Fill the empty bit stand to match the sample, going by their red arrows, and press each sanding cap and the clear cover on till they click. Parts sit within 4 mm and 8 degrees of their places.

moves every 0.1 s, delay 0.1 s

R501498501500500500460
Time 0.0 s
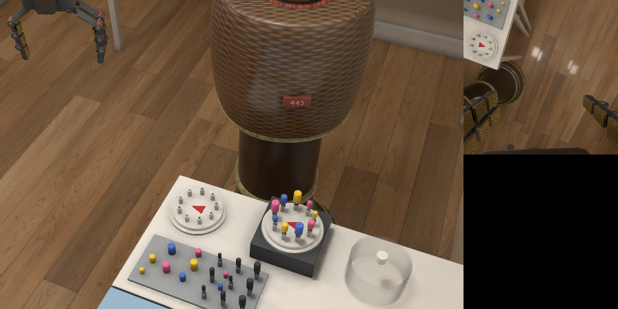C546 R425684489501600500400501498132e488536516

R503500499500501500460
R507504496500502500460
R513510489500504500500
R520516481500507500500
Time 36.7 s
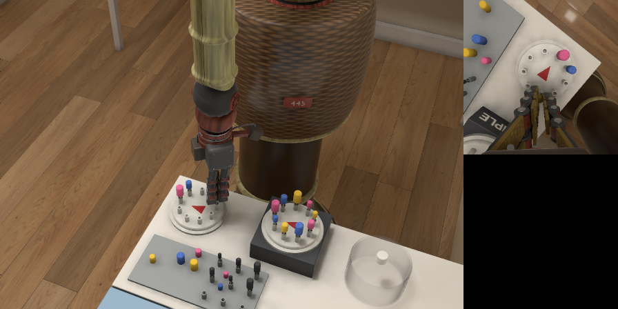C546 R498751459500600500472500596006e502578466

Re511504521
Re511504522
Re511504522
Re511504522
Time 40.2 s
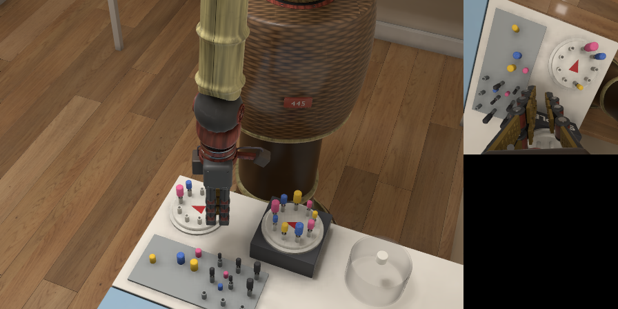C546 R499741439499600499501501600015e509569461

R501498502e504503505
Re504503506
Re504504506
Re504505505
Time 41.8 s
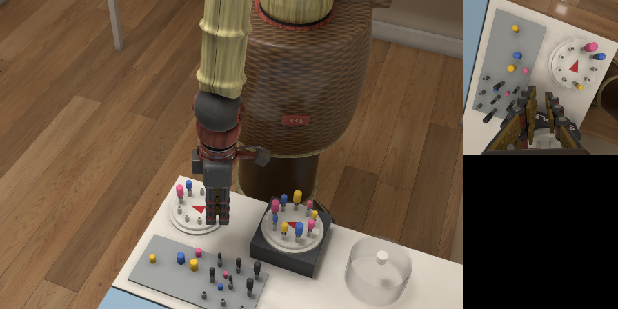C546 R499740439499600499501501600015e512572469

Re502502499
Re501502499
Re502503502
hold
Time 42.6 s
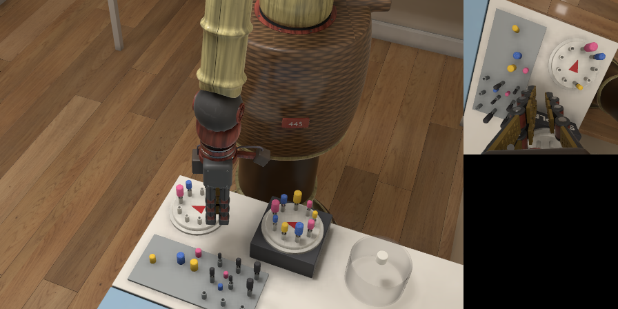C546 R499740439499600499501501600015e513572471

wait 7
R501498501
hold
hold
hold
R501496496500502500500
R501494490500504500500
R502490480499508500500
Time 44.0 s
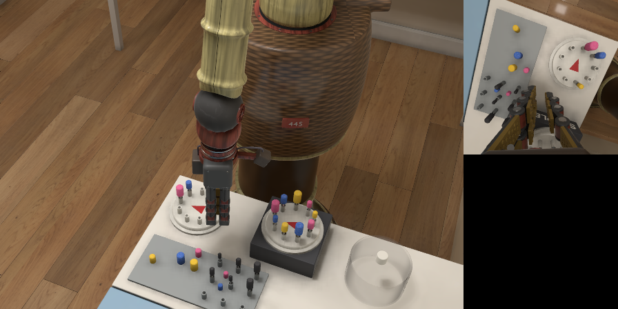C546 R499739437499600499504501600015e514572470

R502487472499512500500
R503483463499516500500
R503481459500517499500
R503481461500517499500
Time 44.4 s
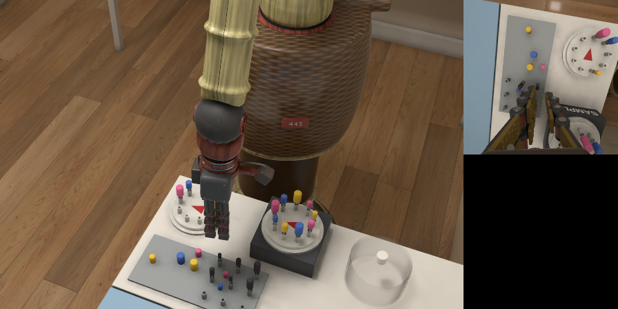C546 R500733422499600499524501597015e517571468

R503484467499515500500
R502488476499510500500
R501492486499506500500
R500495494
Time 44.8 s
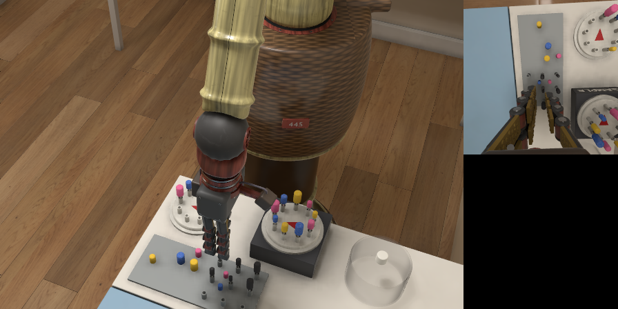C546 R500729411499600499540502592015e518571466

R501497499499501500500
hold
hold
R500499501
R500504501e499508496
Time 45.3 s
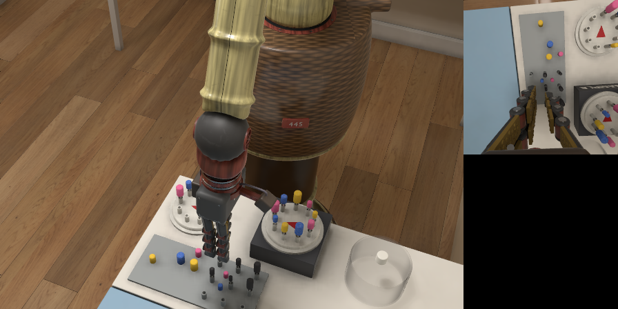C546 R500728410499600498541502591015e518571466

R500511501e499516496
R501520502e499523496
R501525501e499527495
R501523501e499526495
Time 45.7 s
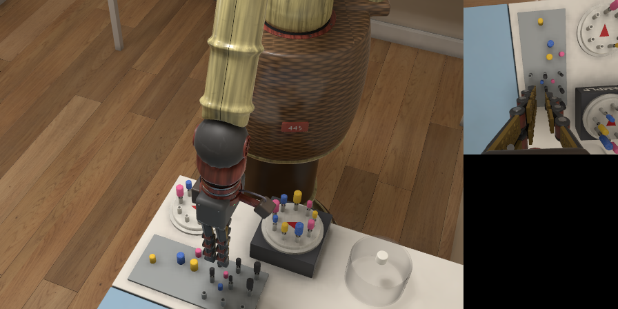C546 R500737410499600498540502591015e518578465

R500518501e500523497
R500516501e500522498
R500518501e500523497
R500514501e500520499
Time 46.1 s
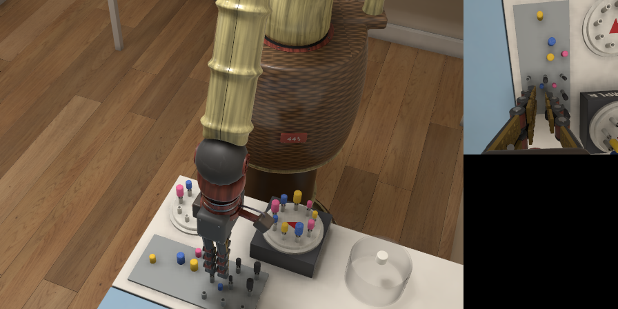C546 R500745410499600498540502591015e518587465

R500506501e501513500
R501500501
hold
hold
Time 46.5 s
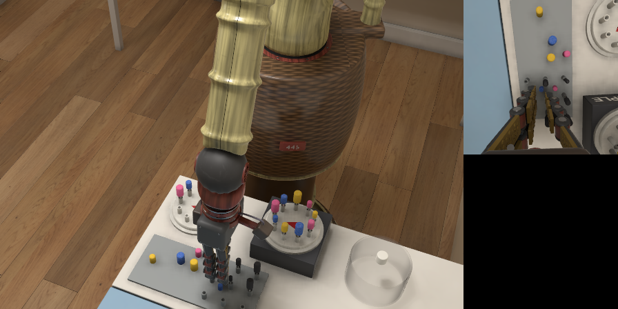C546 R500747410499600498540502591015e518589466

hold
R500502501501500499500
R500506501
R500513501501500499500
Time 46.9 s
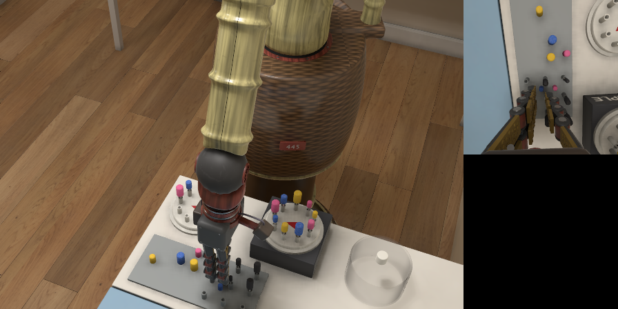C546 R500748410500600499541501591015e518591464

R500519501501500500500
R500521501501500500500
R501520501
R501515502
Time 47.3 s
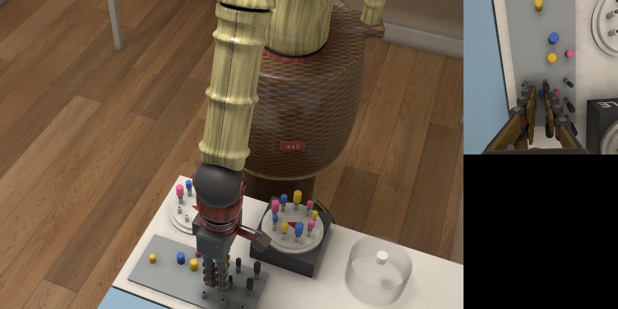C546 R500756410500600501541499591015e516597460

R501509502499500500485
R500503500
R500501501
R500500501
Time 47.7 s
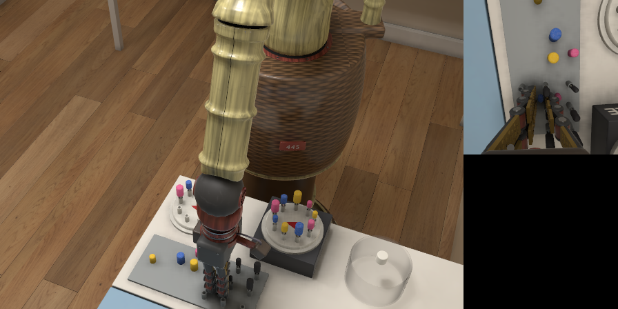C546 R500760410500600500541500591015e516599459

hold
hold
hold
hold
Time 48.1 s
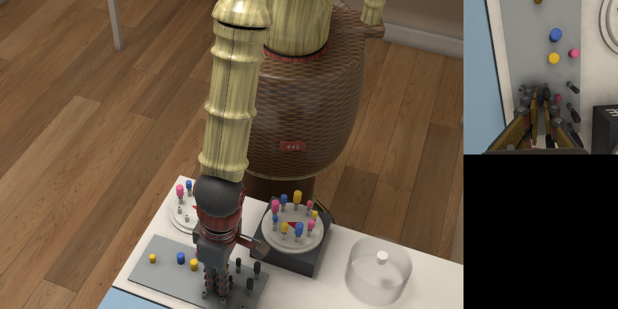C546 R500761410500600500541500591007e516599459

hold
R501492501
R501483501
R500469500
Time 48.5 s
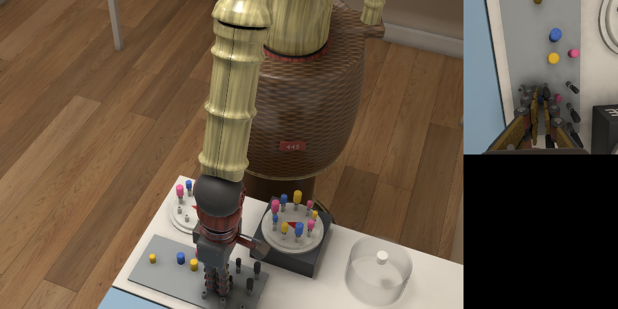C546 R500759410500600500541500591006e516597460

R501461501
R507467502
R513482504501500500500
R514498503
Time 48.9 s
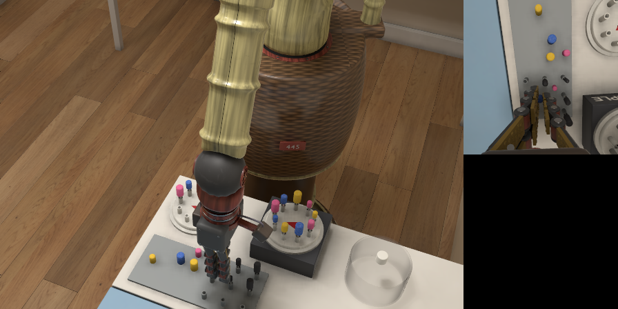C546 R503746411500600500541500591006e519589466

R510507502
R505507502
hold
hold
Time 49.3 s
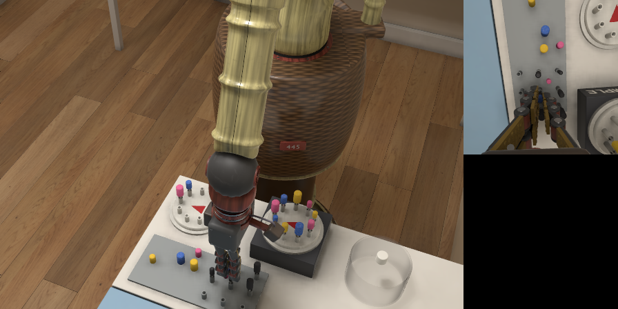C546 R505748411500600501541499591006e521590464

hold
R501500501
R501503500
R501506501
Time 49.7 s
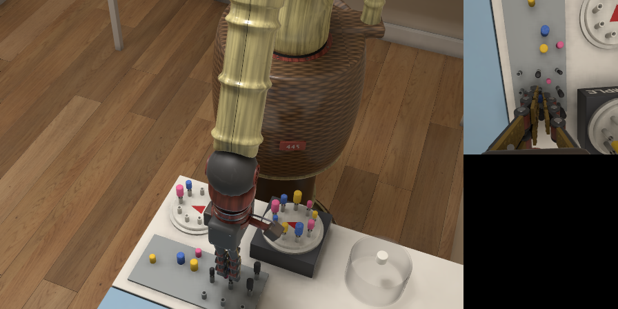C546 R505749411500600500541500591006e521590464

R500507501
R500508501
R500509502
R501510503
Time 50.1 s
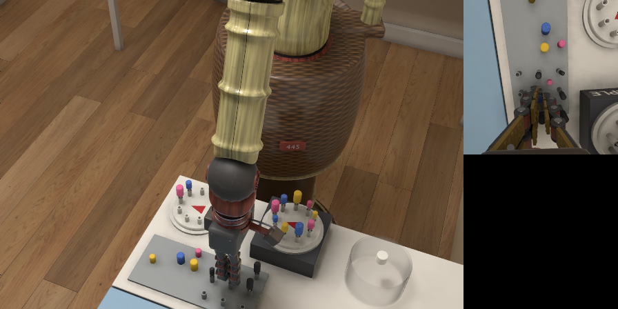C546 R505752411500600500541499591006e520593462

R501510503
hold
R500508503
hold
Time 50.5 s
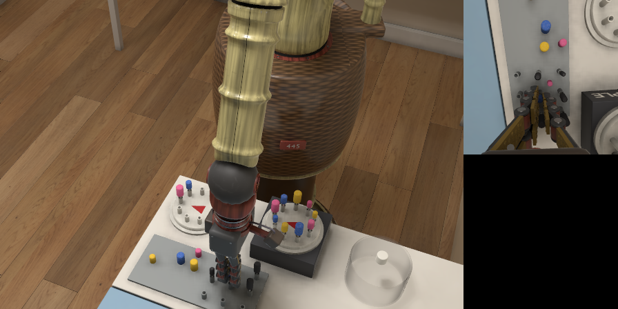C546 R505754411500600500541500591006e520594461

hold
R500502503
R500497502
R500491502
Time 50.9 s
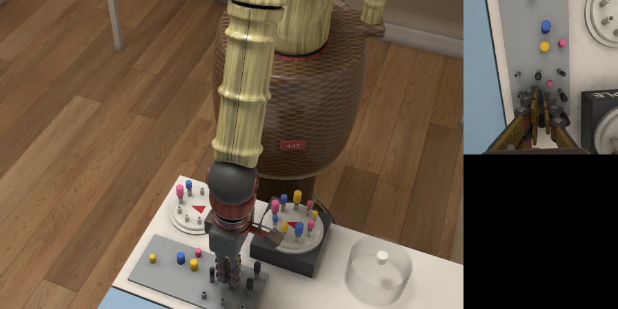C546 R505754411500600500541500591006e520594462

R500483502
R499470503
R497461507500502500500
R489464518500508500500
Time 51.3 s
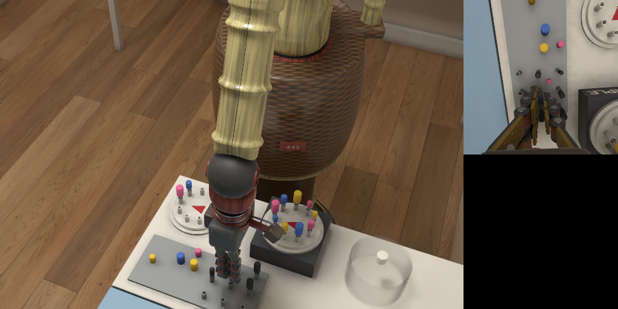C546 R505743412500600500541500591006e521586468

R480475532501514500500
R475490540501518500500
R473501542501519500500
R474508543501519500500
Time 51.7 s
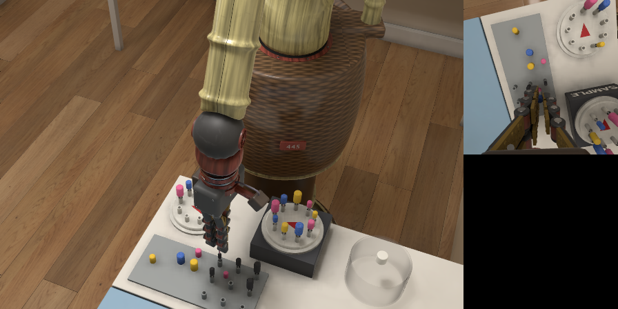C546 R496738427501600500561500579006e517579478

R474509543500519500500
R474508543500519501500
R474508543501519501500
R477507539501517501500
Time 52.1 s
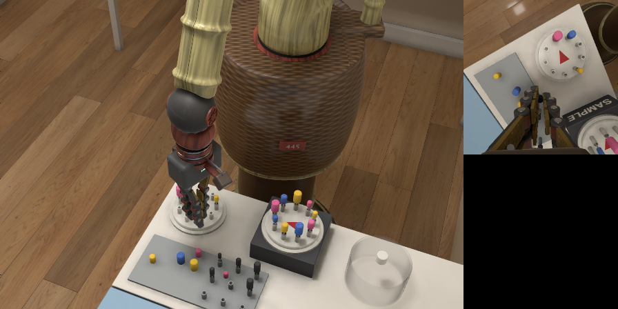C546 R487741443501600500578500562006e509579485

R480507534501515501500
R485505525500511501500
R491502516500507501500
R497500508
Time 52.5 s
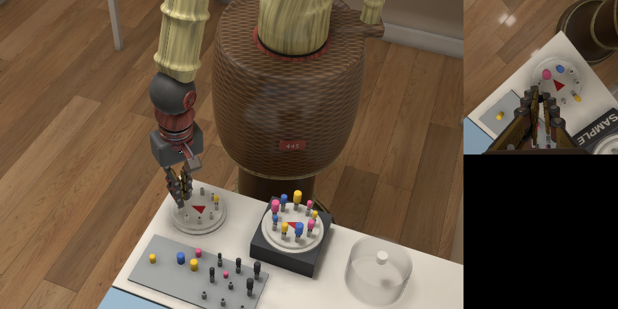C546 R479744456501600500589500545006e504579489

R500499503
hold
hold
R500501501
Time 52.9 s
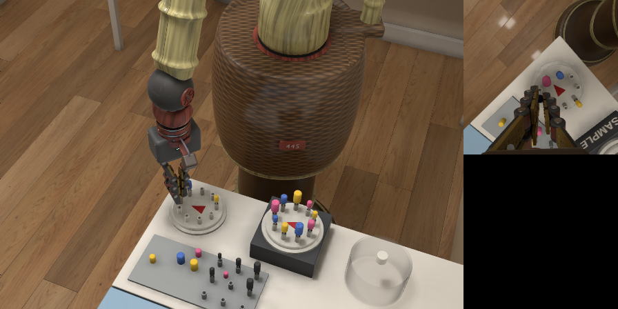C546 R479745457500600500590500544006e504579489

R500504502
R501507502
R501508501
R501508501
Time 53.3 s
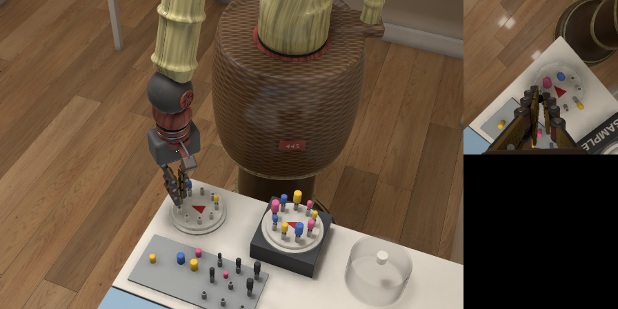C546 R479747457500600500590500544006e502581487

R501508501
R501507501
R500504501500501500513
hold
